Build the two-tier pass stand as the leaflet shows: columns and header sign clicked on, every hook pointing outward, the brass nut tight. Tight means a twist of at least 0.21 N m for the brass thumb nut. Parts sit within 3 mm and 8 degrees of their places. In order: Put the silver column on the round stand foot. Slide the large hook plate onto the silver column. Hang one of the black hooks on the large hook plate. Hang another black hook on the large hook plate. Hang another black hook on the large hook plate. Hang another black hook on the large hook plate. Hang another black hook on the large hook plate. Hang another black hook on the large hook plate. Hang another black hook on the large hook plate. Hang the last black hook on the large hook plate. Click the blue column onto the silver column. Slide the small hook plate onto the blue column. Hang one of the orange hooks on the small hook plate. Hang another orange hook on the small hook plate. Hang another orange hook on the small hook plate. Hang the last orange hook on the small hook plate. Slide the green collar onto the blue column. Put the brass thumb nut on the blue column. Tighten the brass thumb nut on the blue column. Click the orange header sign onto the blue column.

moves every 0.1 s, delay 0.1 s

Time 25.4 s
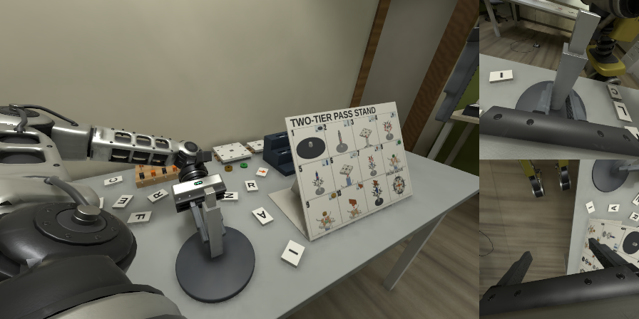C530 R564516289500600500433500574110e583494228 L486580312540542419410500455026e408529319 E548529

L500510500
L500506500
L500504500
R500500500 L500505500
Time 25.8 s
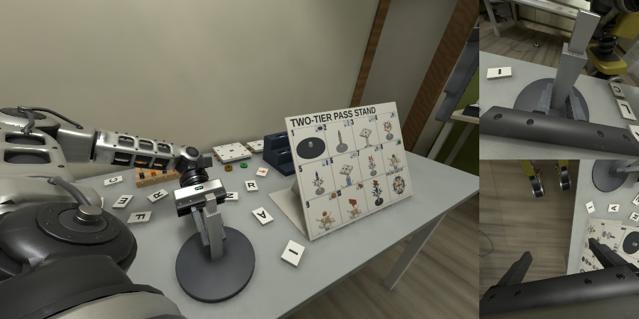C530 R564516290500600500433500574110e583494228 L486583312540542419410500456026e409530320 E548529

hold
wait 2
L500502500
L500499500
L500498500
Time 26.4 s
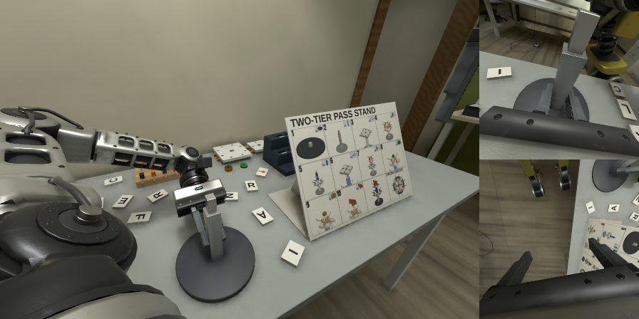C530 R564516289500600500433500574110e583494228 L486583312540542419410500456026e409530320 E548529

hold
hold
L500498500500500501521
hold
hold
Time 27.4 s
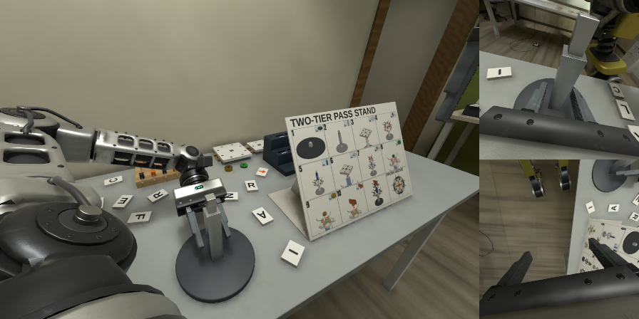C530 R564516289500600500433500574110e583494228 L485583312540542419410499456048e409530320 E548529

L492492519501500500500
L490491527503501501500
L490495537510502503500
L493501545518503506500
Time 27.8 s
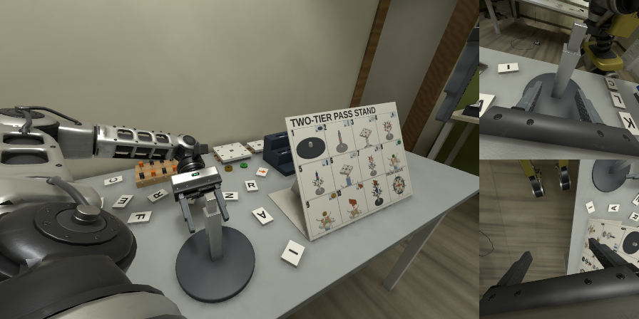C530 R564516289500600500433500574110e583494228 L482579322539546420410500456065e409530321 E548529

L497507552525504509500
L500512558529504510500
L502515561530503510500
L503516562530502510500
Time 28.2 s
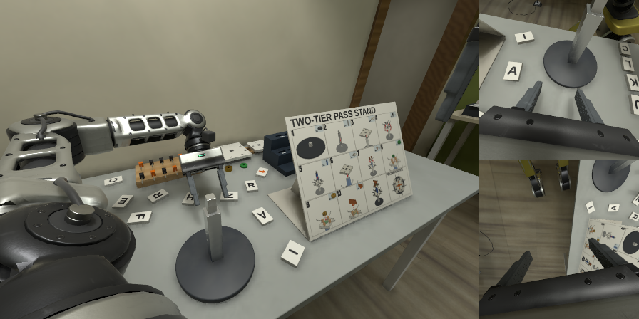C530 R564516289500600500433500574110e583494228 L480583345527576441408503462065e414534325 E548529

L503515562529501510500
L503513563528500510500
L502509563527500510500
L502504564527499510500
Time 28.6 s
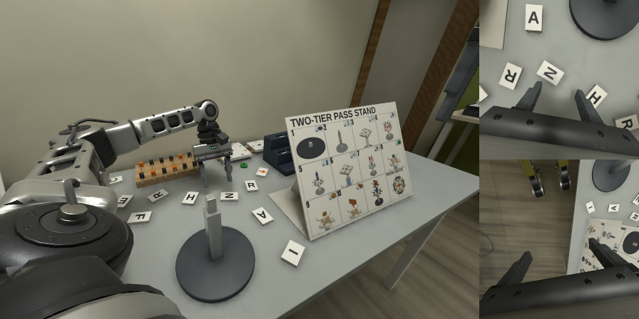C530 R564516289500600500433500574110e583494228 L481589372513596477407504465065e423541332 E548529

L502498564528499510500
L501493564528498510500
L500489563528498511500
L500486563528497512500
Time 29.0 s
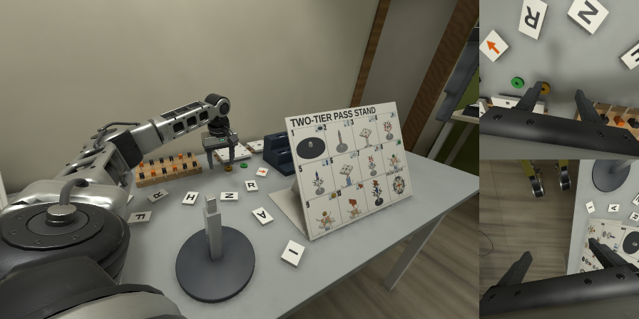C530 R564516289500600500433500574110e583494228 L481587399498599516407504464065e433544337 E548529

L499488563530496513500
L498492560530496514500
L498499549526496514500e522504504
L500505536521497511500
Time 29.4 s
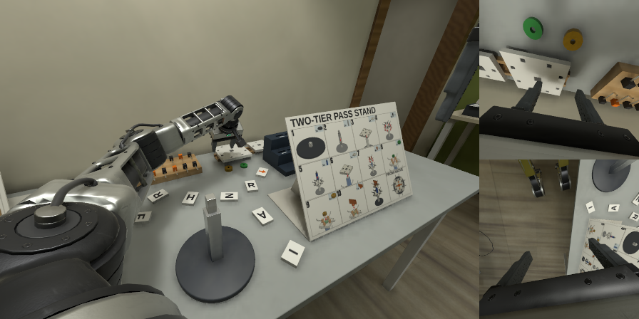C530 R564516289500600500433500574110e583494228 L479583425478582552409501459065e444546341 E548529

L500509520513498507500
L500511508506500503500
hold
L501502501
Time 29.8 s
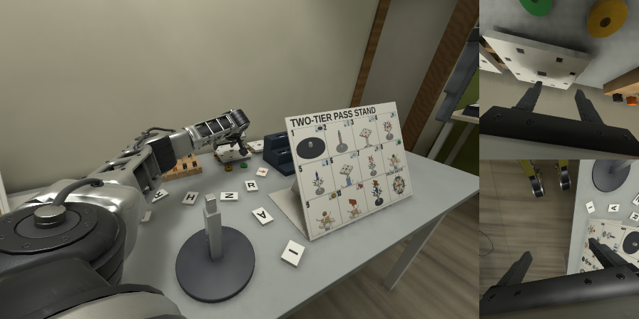C530 R564516289500600500433500574110e583494228 L479587432470571564410500457065e450548342 E548529

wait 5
L501500500
hold
hold
hold
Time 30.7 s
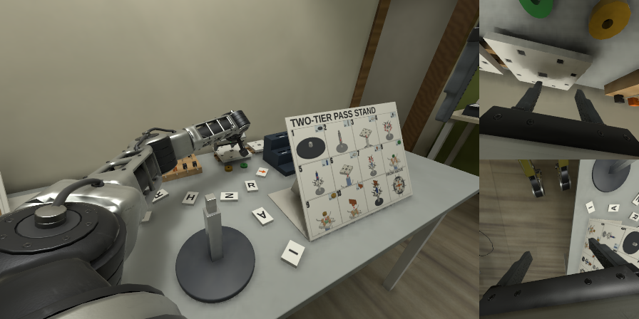C530 R564516289500600500433500574110e583494228 L480587432470571564410500457065e450548342 E548529

L500502501500499500500
L500505502
L500509502
L499511502500499500500
L499510501
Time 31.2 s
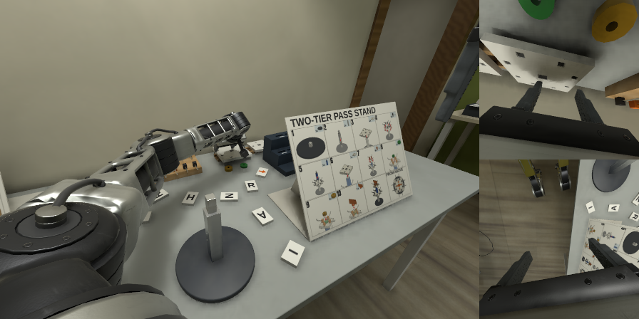C530 R564516289500600500433500574110e583494228 L480589433469571564410500456065e451549342 E548529

L500508500
L500505500
hold
hold
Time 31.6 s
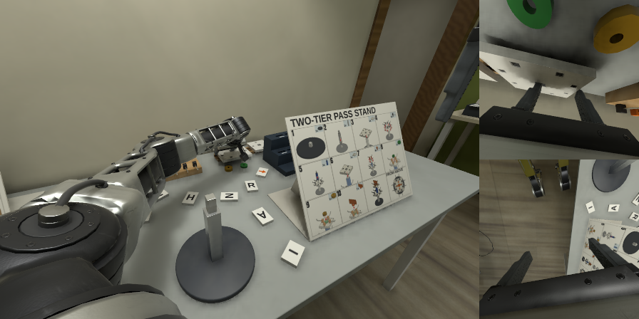C530 R564516289500600500433500574110e583494228 L479592433469571563410500456065e452550342 E548529

hold
L500500500500500500460
L500500500500500500460
L500500500500500500460
L500500500500500500490
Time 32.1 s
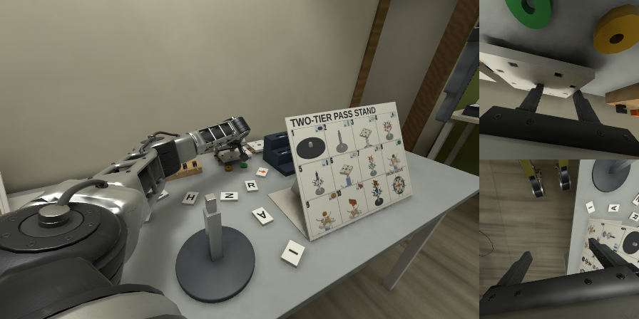C530 R564516289500600500433500574110e583494228 L479592433469571563410500456057e452550342 E548529

L500500500500500500490
L500500500500500500490
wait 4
R500500500500500500460 L500494500
R500500500500500500460 L500487500
R500500500500500500460 L501475498500501499500
R500500500500500500465 L502465495500503497500
L503457489500506494500
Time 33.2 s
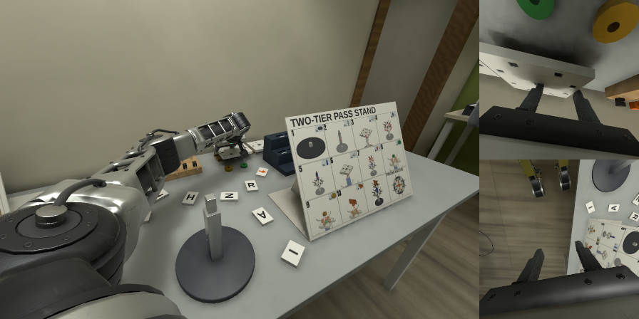C530 R564516289500600500433500574061e583494228 L479587433469571563410500456057e451549342 E548529

L506453482499509493500
L508451476499512492500
R500500499501501500500 L511452473500514492500
R500501500502506502500e503498494 L514453470501515493500
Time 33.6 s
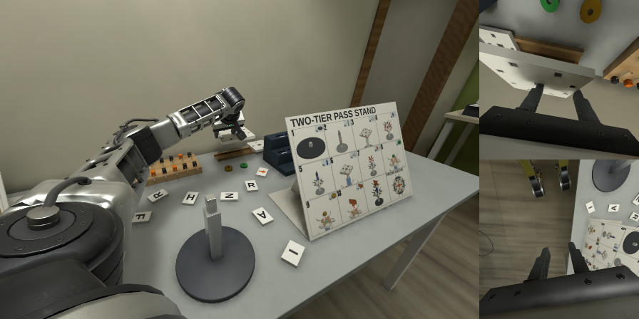C530 R564516290500600500433500574036e583494228 L482568426485574566405508468057e441543340 E548529

R501503501504513504500 L517454469501515493500
R502506503508523508500 L519454468502515494500
R502508504511532512500 L522455468504516495500
R503509504512538516500 L524455467505517496500
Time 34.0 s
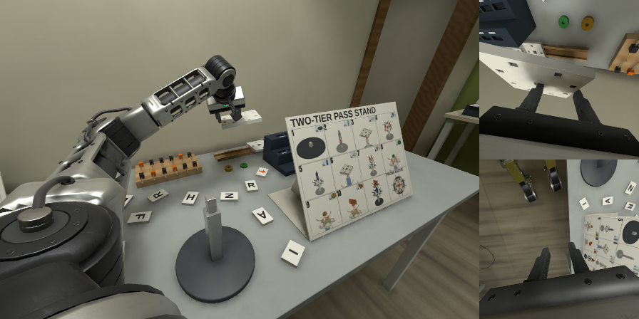C530 R564517290494600507449491585036e586494224 L489548413507573568402518490057e432538337 E548529

R503509505511540519500e524510471 L525456467506517496500
R503509505509540522500 L527458467507517496500
R503508505508539524500 L529459466507518496500e503493501
R503508505506538526500 L530461464508519497500e505492502
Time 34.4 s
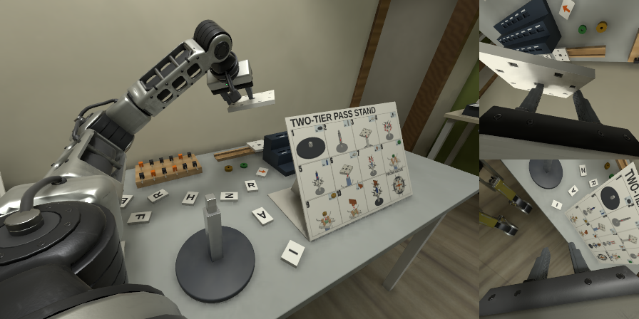C530 R565521292479593531509471595036e597499212 L499529399528566570404523517057e431536336 E548529

R503508505504537529500 L532464463508519498500e509494504
R503507505503534531500 L534468462508520499500e512494505
R503507504502532533500 L536472461508522500500
R503507503501530535500 L538478459508523501500
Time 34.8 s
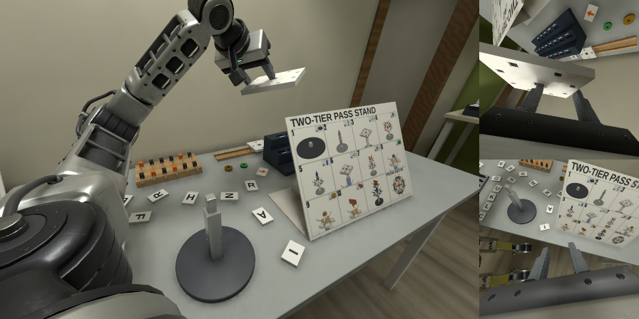C530 R566525295465578552567482572036e604506201 L513514383550557566414521546057e435532338 E548529

R503507504500528537500 L540486458507523503500
R504506504499526539500 L541497458506524505500
R504506503497523541500 L541505458505524506500
R504506503496520542500 L540514459503524507500
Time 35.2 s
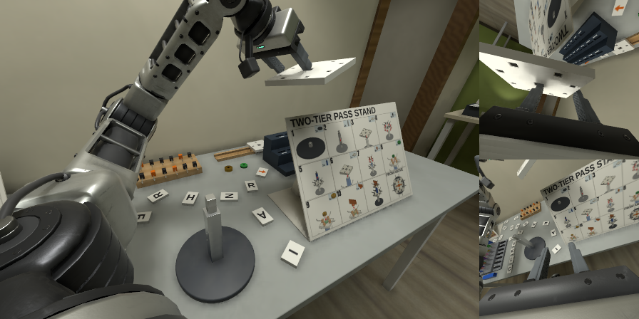C530 R568528296454555570589528536036e609516190 L530508365567554551435511575057e444531341 E548529

R504506503496517542500e504521485 L539521459502523508500
R504506503496514543500 L535527460501523508500
R505505502495512544500 L532531461500523509500
R505505502495509543500 L529532462499521509500
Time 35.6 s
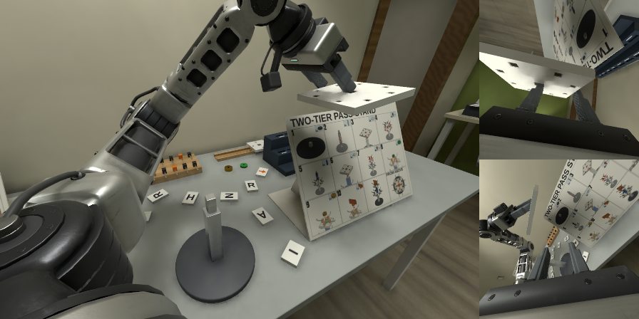C530 R569530298447528580560579512036e611526184 L547516347574561527465501594057e455532343 E548529

R504504502495506539500 L524530465499519508500e520507501
R504504501497503530500 L517523473499514505500e514503500
R502502500498501519500 L510514482499509503500
R501501500499500509500 L504507491499505502500
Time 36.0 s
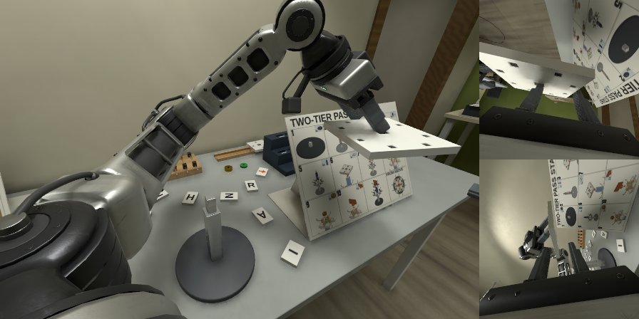C530 R572532298446504584508600501036e612539181 L558529333572570506491500600057e463535344 E548529

L501502498
hold
hold
hold
hold
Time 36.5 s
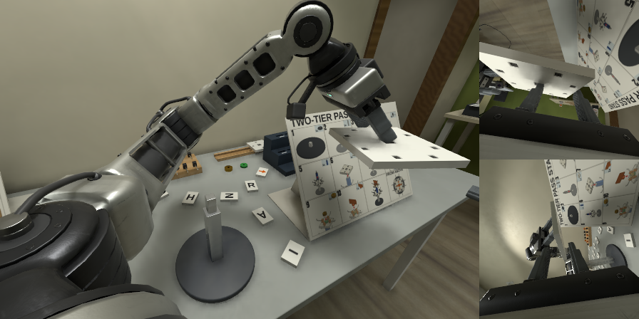C530 R572532298446500584500600500036e612542181 L559531330570571503496500600057e465535344 E548529

L499499500
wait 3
R497500504
R494500509
R491500516
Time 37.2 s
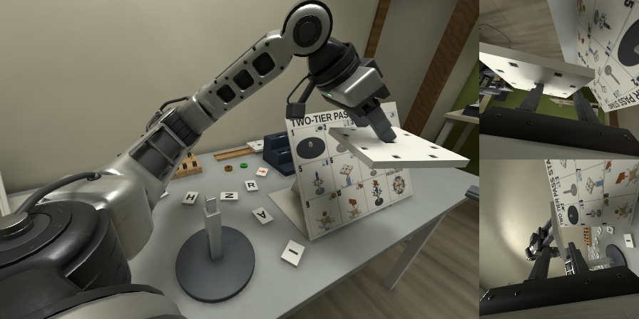C530 R571532299446500584500600500036e612542182 L559531330570571503496500600057e465535344 E548529

R488499521
R485499523
R486500522
R489500517
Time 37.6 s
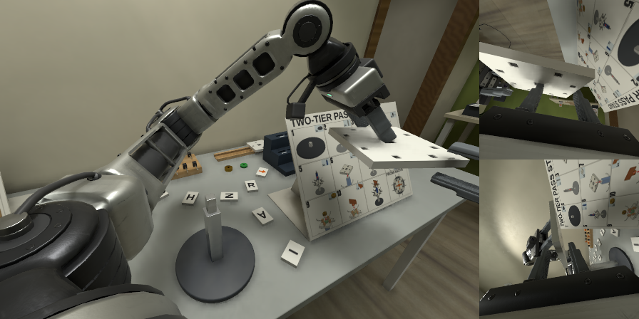C530 R566532307446500584500600500036e612540191 L559531330570571503496500600057e465535344 E548529

R493500511
R497500505
R500500501500501500500
hold
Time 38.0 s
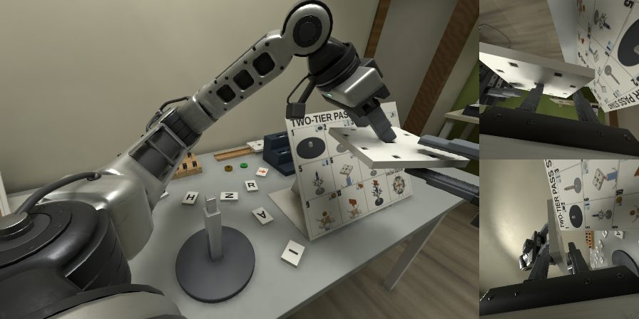C530 R563532313446500584500600500036e611539197 L559531330570571503496500600057e465535344 E548529

hold
R500500500500500500464
hold
hold
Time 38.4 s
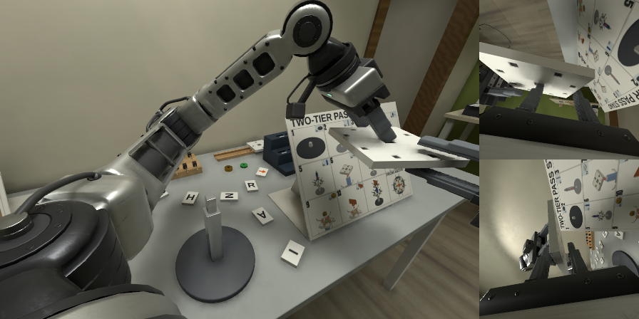C530 R563532313447500585500600500019e611539197 L559531330570571503496500600057e465535344 E548529

hold
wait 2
L500500500500500500514
L500500500500500500507
hold
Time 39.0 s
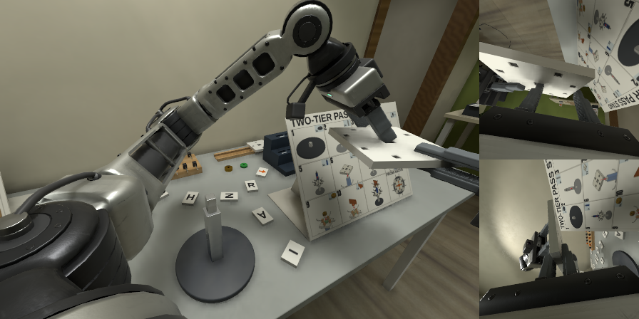C530 R563532313447500585500600500012e611539197 L559531330571571503496500600071e464535344 E548529

R500499500
hold
hold
L500494499
L499487499
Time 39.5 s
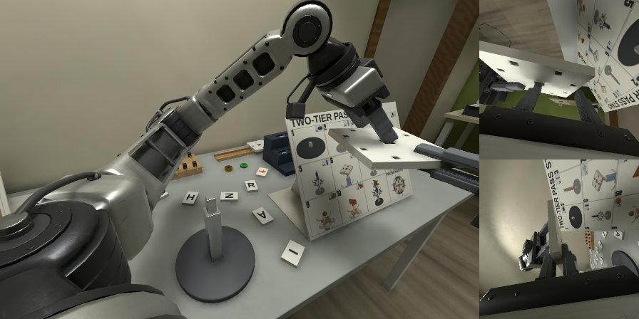C530 R563532313447501585501600500012e611539197 L559531330571571503496500600064e464535344 E548529

L497479500
L493475500
L482478500
L468485499
